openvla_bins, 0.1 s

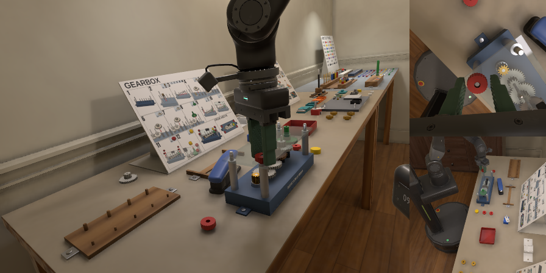R 106 32 460, 13 95 28, -29 -23 93, 34. Base. Camera 287, -12 -95 -28

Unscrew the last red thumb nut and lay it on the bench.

128 128 128 128 131 130 44 128 128 128
